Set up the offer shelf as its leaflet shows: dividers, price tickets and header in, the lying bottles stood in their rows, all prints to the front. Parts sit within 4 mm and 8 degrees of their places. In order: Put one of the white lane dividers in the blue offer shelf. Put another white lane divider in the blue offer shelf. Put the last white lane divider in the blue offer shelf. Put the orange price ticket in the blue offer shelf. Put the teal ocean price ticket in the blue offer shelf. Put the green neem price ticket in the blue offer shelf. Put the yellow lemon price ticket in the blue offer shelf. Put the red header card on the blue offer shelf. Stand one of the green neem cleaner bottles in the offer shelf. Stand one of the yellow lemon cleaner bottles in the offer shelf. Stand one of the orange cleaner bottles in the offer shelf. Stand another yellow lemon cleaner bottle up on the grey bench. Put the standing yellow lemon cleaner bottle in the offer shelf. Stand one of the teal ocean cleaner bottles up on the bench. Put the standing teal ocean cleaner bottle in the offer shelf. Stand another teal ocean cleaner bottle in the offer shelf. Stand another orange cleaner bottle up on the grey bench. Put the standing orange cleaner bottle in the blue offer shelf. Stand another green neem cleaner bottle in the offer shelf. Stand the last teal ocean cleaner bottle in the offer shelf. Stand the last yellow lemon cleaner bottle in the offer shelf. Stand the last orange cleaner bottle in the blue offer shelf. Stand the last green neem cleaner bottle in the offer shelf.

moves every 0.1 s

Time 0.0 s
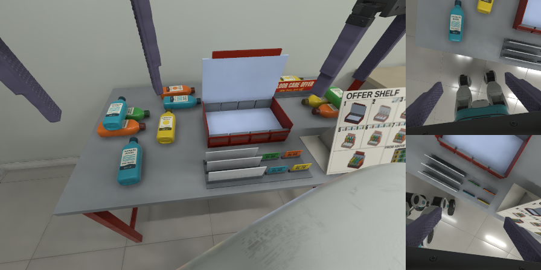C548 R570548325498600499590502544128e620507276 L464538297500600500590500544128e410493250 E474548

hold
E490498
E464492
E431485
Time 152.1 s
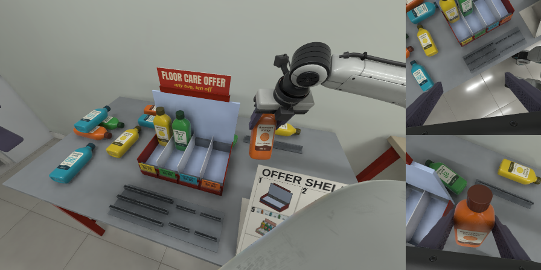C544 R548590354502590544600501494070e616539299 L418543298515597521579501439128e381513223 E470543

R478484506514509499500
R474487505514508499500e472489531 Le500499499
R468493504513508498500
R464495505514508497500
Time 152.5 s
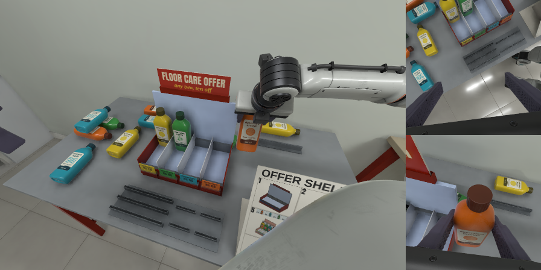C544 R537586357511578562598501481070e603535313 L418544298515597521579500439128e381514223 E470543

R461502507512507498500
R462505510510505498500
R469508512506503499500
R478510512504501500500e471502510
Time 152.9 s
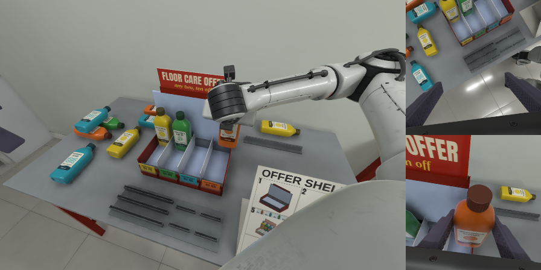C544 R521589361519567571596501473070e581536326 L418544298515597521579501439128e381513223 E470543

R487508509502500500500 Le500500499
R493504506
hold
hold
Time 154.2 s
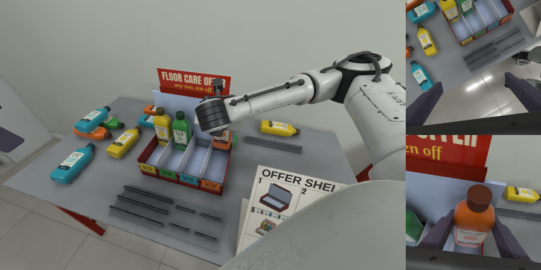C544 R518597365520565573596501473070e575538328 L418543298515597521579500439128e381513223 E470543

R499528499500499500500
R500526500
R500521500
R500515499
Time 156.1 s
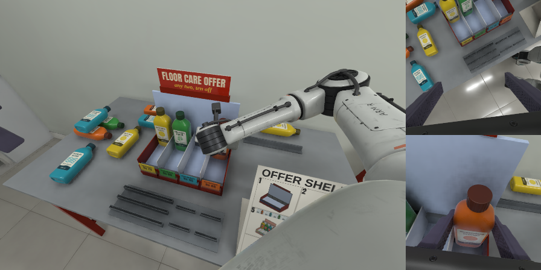C544 R517613365519565573596502473070e573545329 L418543298515597521579500439128e381513223 E470543

hold
hold
hold
R500501500499500500520
hold
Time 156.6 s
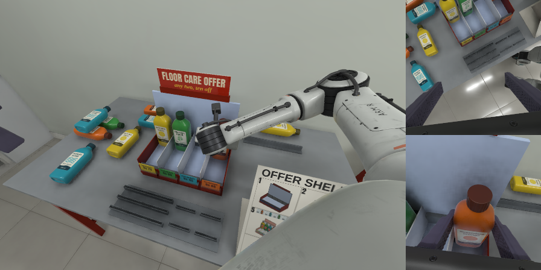C544 R517613365519566573596501473070e573546329 L418543298515597521579501439128e381513223 E470543

hold
R500501499
hold
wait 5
R500501500
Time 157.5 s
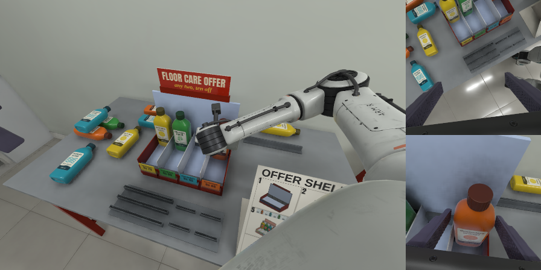C544 R517613365519566573596501473090e573546329 L418543298515597521579500439128e381513223 E470543

hold
hold
hold
R499496497
R498490493
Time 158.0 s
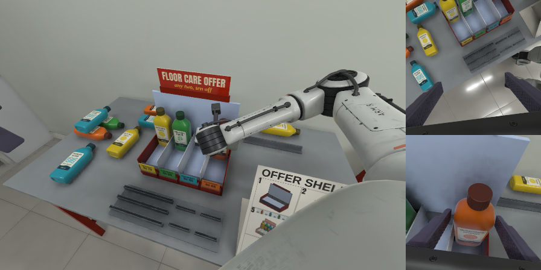C544 R517612364519566573596501473090e573546329 L418543298515597521579500439128e381513223 E470543

R496481486500500501500
R495473482498500501500e498486502
R497468482492500502500
R501465484486501504460
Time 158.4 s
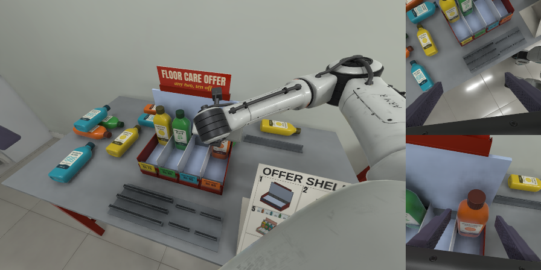C544 R516599356517572568596502474090e574539329 L418542298515597521579500439128e382512223 E470543

R511468484484502507460
R522474482485503510460
R532479482487504512500e554491473
R538483483488505512471
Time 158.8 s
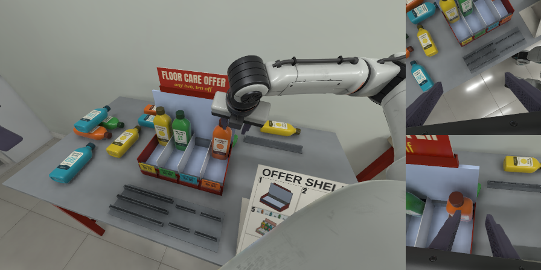C544 R526589348507586550594511468050e591535321 L418543298515597521579500439128e381514223 E470543

R541489490489508511500
R542495500491511510500
R539502513493514506500
R535510521494516503500
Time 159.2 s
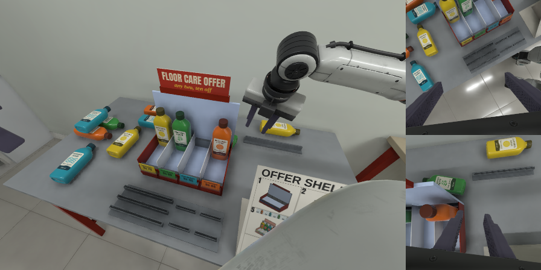C544 R543589350503592538585517451043e610537306 L418543298515597521579501439128e381513223 E470543

R532514527495517501500
R532515529497518499500
R532516529497518499500
R531516529497518500500
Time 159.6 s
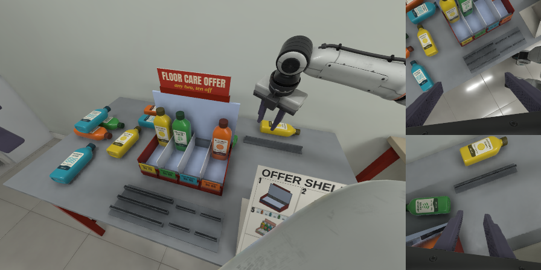C544 R557595362512595530569514429043e612538304 L418544298515597521579501439128e381513223 E470543

R531515529497518500500
R530515529497517499500
R530516530498517499500
R530517530498517499500
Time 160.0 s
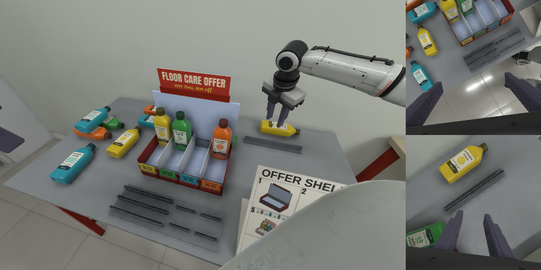C544 R571602375519596521547509412043e609539307 L418544298515597521579501439128e381513223 E470543

R529516529497517500500e487499513 Le500500500
R529515529497517500500
R529515529498518499500
R530516528498518499500
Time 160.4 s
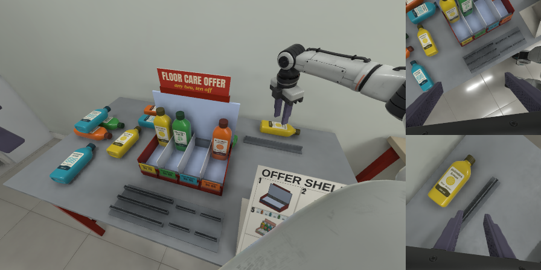C544 R584609387523597509522504403043e602540314 L418544298515597521579501439128e381513223 E470543

R531518528500517501500
R532520526503516502500
R534523520507514503500
R534525514511512504500
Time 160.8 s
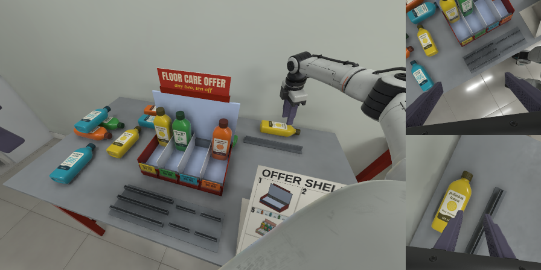C544 R598619397521597509499509400043e595543319 L418544298515597521579501439128e381513223 E470543

R533525510515509505500
R531524507516508506500
R530523506516507506500
R529522505516507506500
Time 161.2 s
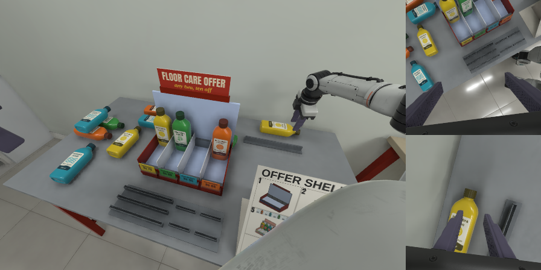C544 R612630400515595529485531406043e605546311 L418544298515597521579500439128e381513223 E470543

R526519504514506506500
R523516504512505505500
R516512503509504503500
R510507502505502502500
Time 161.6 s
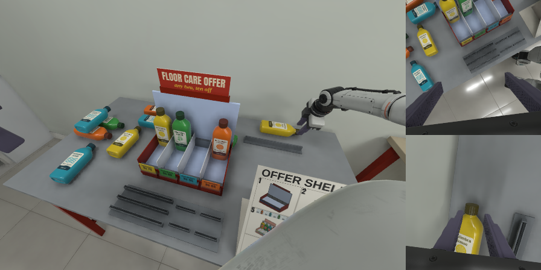C544 R620636402512590542476544413043e611546305 L418544298515597521579500439128e381513223 E470543

R505503501502501501500
hold
hold
hold
R500501501
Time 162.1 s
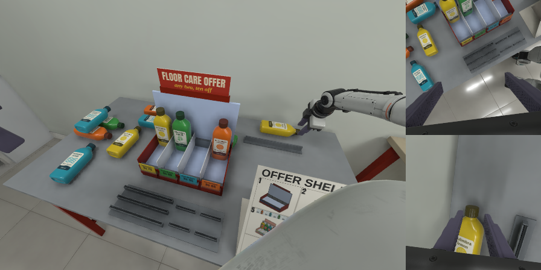C544 R621636402512589543475545414043e611546304 L418544298515597521579500439128e381513223 E470543

R500503502501500500500
R501507504
R503510505
R503513507
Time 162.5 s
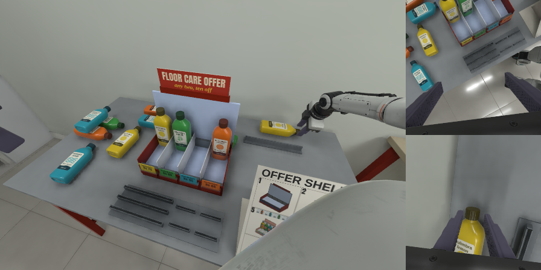C544 R622640404512589544475545414043e610548306 L418544298515597521579501439128e381513223 E470543

R502515508e487507512
R502514507
R502511507501501499500
R501509503
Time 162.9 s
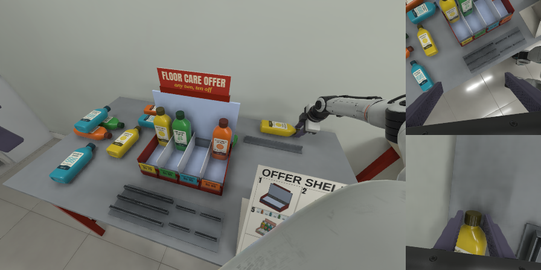C544 R623645407513589544475546415043e604551311 L418543298515597521579501439128e381513223 E470543

R500506503500500500500
hold
hold
hold
R501500500500500500460
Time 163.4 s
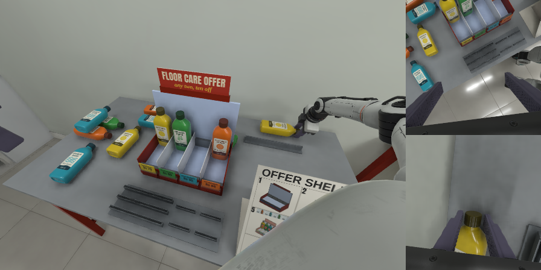C544 R623646407512589544475546415043e603553312 L418543298515597521579501439128e381513223 E470543

R501500500500500500460
R500500500500500500460
hold
R500500499500500500490
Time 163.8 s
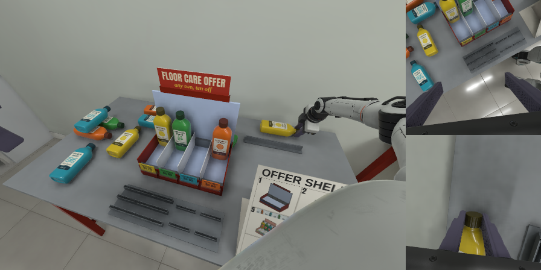C544 R623646407512589544475546415033e603553312 L418543298515597521579500439128e381513223 E470543

R500500500500500500490
R500500500500500500490
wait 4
R500497500500500498500
R499494500499500496500
R498489500498500493500
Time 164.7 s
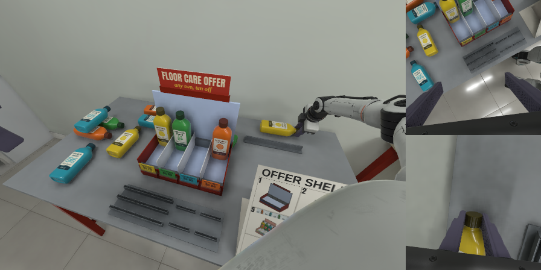C544 R623645407515589543476546414033e603552312 L418543298515597521579501439128e381513223 E470543

R497485501497499490500
R495480501496499488500
R494478501496500487500
R492477502496499486500
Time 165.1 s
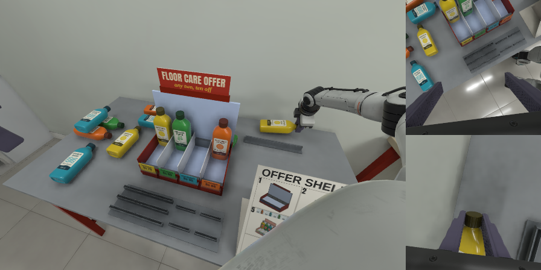C544 R621637407530587539484545412033e602548313 L418543298515597521579501439128e381513223 E470543

R491477503496499486500
R490477503496500486500
R489478504496500486500
R488479505497499486500
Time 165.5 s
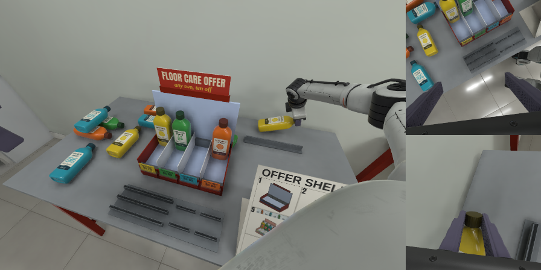C544 R617627409549580533494541409033e596547318 L418543298515597521579501439128e381513223 E470543

R489479505497498486500
R491480506497497487500
R493482508497495487500
R495483509498493488500
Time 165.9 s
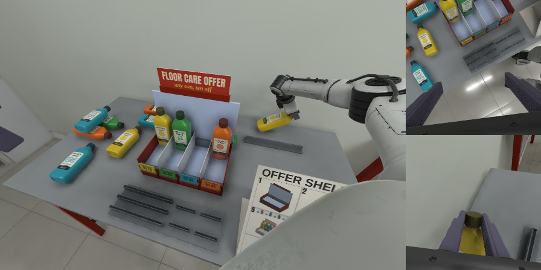C544 R614619412564570532507537407033e589546322 L418543298515597521579501439128e381513223 E470543

R497485509498492488500
R498486509498492489500
R498487509499491489500e497495502
R498487508500490490500
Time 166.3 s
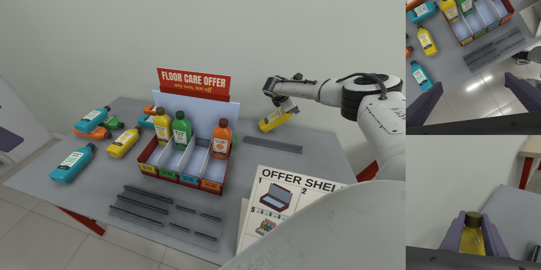C544 R613613416571558539525531408033e586545324 L418543298515597521579500439128e381513223 E470543

R498488506500490490500
R498489505500490490500
R497490504500489490500
R497491503501489490500
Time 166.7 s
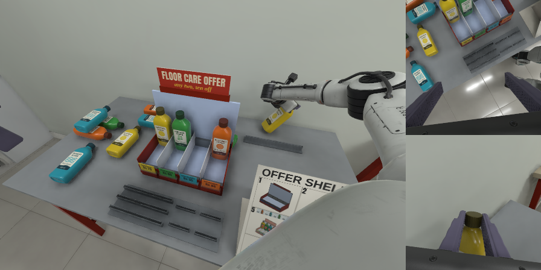C544 R612608418573546550544525414033e588544323 L418543298515597521579500439128e381513223 E470543

R497492501501490491500
R496492500501490491500
R497492499502490490500
R495494498503490490500
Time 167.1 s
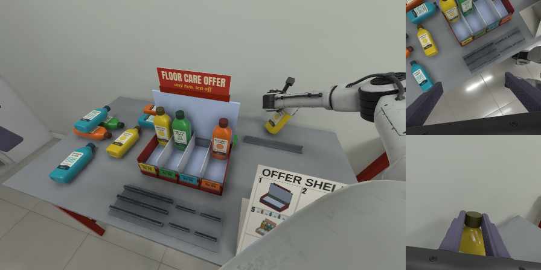C544 R610605419570534563560519422033e593544320 L418543298515597521579500439128e381513223 E470543

R494495496503491489500
R493496494503491489500
R493497493504492488500
R491498492504493488500
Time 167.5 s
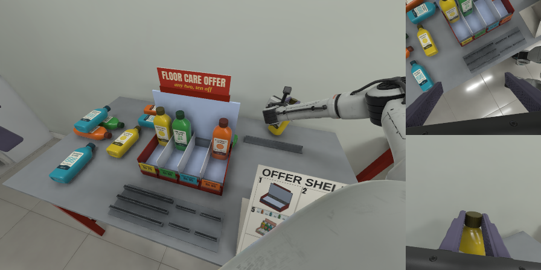C544 R608603417565518573573512432033e596545318 L418543298515597521579500439128e381513223 E470543

R488499491504494488500
R489501491504496489500e496511501
R489502493503498492500
R493502495502499494500
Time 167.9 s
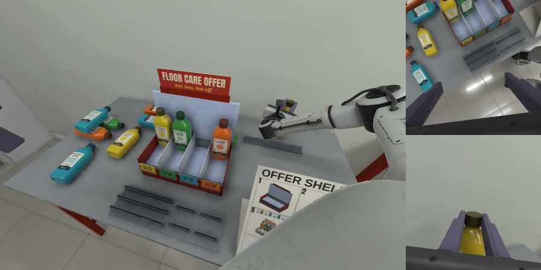C544 R602603413562503578578504438033e594550319 L418544298515597521579501439128e381513223 E470543

R496502497501499496500e498508500
hold
hold
hold
